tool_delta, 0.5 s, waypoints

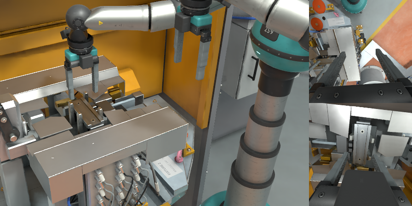R -176 654 993, 0 100 1, -83 0 -55, 64. L 103 469 841, 0 100 0, 52 0 -85, 80. Camera 811, 3 57 82, 100 -5 0

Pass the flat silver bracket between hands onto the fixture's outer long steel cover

R502501558500500500500 L500500500
